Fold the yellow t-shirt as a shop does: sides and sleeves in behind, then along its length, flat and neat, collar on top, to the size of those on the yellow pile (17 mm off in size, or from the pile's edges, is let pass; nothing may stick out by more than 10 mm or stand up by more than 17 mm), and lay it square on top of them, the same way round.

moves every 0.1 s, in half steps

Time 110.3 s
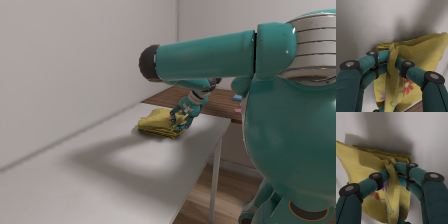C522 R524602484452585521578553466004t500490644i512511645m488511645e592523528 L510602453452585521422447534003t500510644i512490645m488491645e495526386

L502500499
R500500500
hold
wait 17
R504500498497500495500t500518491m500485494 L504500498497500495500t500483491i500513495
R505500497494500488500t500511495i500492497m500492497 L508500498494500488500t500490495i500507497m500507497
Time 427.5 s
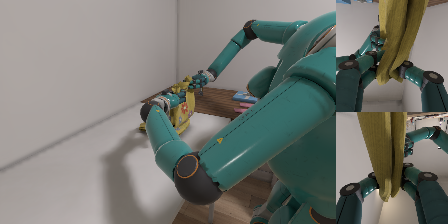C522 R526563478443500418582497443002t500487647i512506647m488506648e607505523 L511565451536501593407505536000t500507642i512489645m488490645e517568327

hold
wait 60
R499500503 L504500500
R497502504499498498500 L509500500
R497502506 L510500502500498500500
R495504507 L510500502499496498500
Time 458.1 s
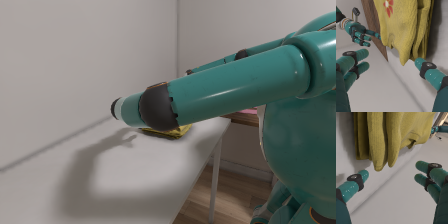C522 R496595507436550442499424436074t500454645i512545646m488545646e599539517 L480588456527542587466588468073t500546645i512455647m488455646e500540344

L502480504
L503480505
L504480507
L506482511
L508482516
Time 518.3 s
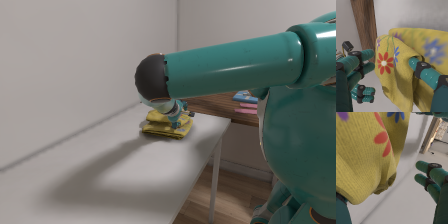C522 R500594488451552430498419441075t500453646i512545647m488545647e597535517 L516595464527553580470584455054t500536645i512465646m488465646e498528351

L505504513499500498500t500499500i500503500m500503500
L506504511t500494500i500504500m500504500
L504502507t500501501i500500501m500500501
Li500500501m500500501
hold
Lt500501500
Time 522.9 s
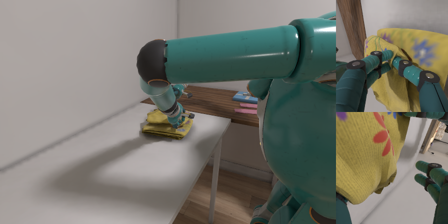C522 R500594488451552430498419441075t500453646i512545647m488545647e597535517 L515600463524562575468578446000t500508646i512494647m488493648e498522358

L496490484
L496492484
L497494481
L498496479
L499496476501500502500
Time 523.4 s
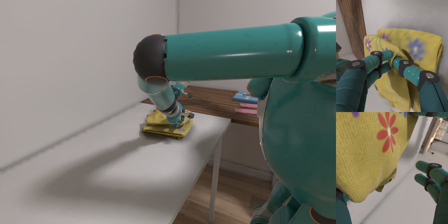C522 R500594488451552430498419441075t500453646i512545647m488545647e597535517 L514598458524562575468578446000t500508646i512494647m488493648e497519353

L499498476
L501498477
L503498476501500502500
L504498478
L504498478501500502500
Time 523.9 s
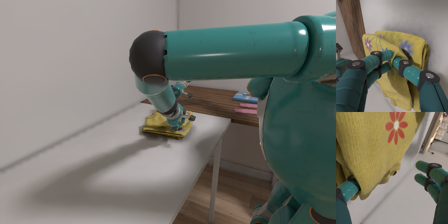C522 R500594488451552430498419441075t500453646i512545647m488545647e597535517 L514597452523561576467578447000t500508646i512494647m488493648e496518347

L505500479
L504498482501500502500
L504498487
L504500491
hold
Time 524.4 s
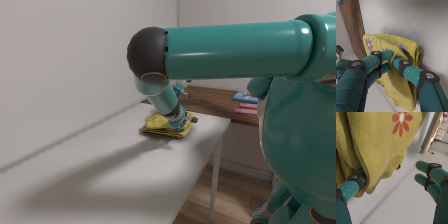C522 R500594488451552430498419441075t500453646i512545647m488545647e597535517 L515597448522561576466578447000t500508646i512494647m488493648e496516343

hold
hold
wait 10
L497502504
L495504507
L494506510
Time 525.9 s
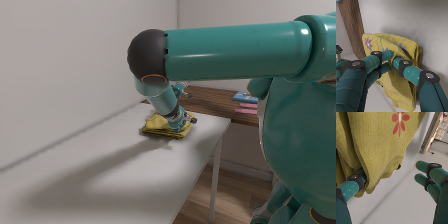C522 R500594488451552430498419441075t500453646i512545647m488545647e597535517 L515598448522561576466578447000t500508646i512494647m488493648e496517344

L494506510501500502500
L495508507
L496510505
L499512503502500499500
L500510500
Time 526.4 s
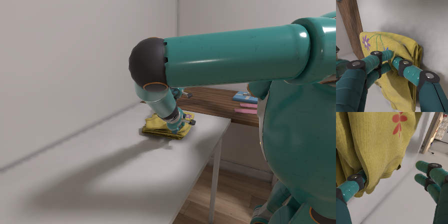C522 R500594488451552430498419441075t500453646i512545647m488545647e597535517 L514600450522560576466578448000t500508646i512494647m488493648e496521345

L500506500502500499500
hold
hold
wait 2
L502496504502502499500t500477487i500517491m500518491
L503490505t500486493i500509495m500511495
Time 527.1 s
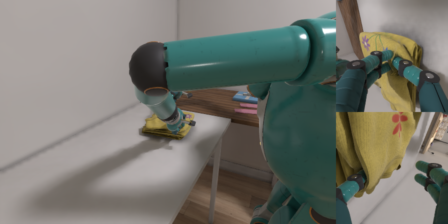C522 R500594488451552430498419441075t500453646i512545647m488545647e597535517 L514600450523560577466579449000t500508646i512494647m488493648e497523344

L503488505504500498500t500505498i500493499m500494498
L505486504506500499500t500502499i500497499m500498499
L503488501t500511499i500488499m500489499
L500488496504500500500t500507500i500494500m500494500
L498488488504500500500t500512500i500488500m500488500
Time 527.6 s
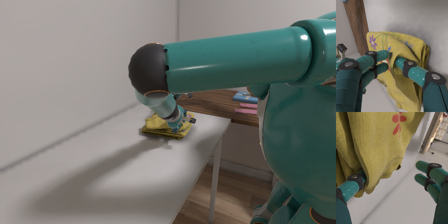C522 R500594488451552430498419441075t500453646i512545647m488545647e597535517 L515597451524557579467581452010t500514645i512488646m488487646e497523342

L497490481505502502500t500504500i500496500m500496500
L494488480t500510500i500489500m500489500
L493490479504500503500t500504500i500495500m500496500
L493488481504500503500t500511500i500488500m500488500
L492488484502500504500t500504500i500496500m500496500
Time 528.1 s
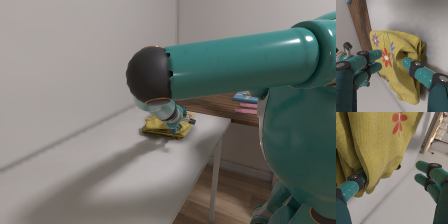C522 R500594488451552430498419441075t500453646i512545647m488545647e597535517 L513594446523554581465582455034t500526645i512475646m488475646e497524334

L495490487t500511500i500489500m500489500
L495490487502500504500t500504500i500496500m500496500
L494492488t500511500i500488500m500489500
L494492489501500502500t500513500i500487500m500487500
L497496495
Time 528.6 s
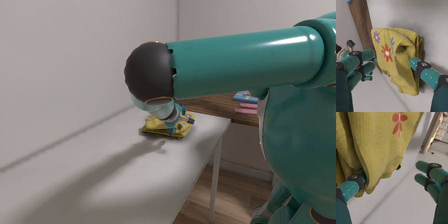C522 R500594488451552430498419441075t500453646i512545647m488545647e597535517 L511591442522554582463582456060t500539645i512462646m488462647e497522330

Lt500507500
Li500497500
hold
R501500502
R502498508 L498496501498500501500
R505496513 L496492500496500502500i500499500m500499500
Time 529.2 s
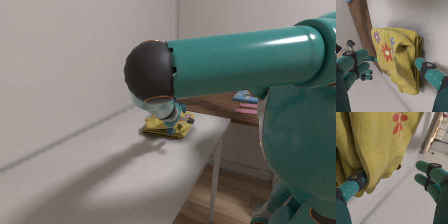C522 R500594489451552430498419441075t500453646i512545647m488545647e597535517 L511591442522554582463582456073t500546645i512456646m488455646e497521330

R507494517 L494490501496500502500
R509494518 L493490499495500503500t500501500
R510494520 L494488501495500503500
R511492521 L494488501493500504500t500501500i500499500m500499500
R514494522502500499500 L494488501492500502500t500501500
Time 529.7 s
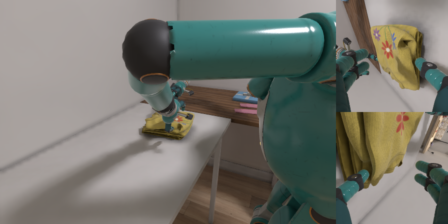C522 R502592494451552430498419441075t500453646i512545647m488545647e599534518 L510588442520558579460578452075t500547645i512455646m488455646e497513334

R514492522 L494486501492500502500t500501500i500498500m500498500
R512490514504500498500 L493486499491500505500t500501500
R509486504505502497500t500499500i500501500m500501500 L493486499491500505500t500502500i500498500m500498500
R508484498509502495500 L492486502490500503500e503462519
R510482497511504494500t500497500i500503500m500503500 L492486502488500504500t500502500i500498500m500498500e505460522
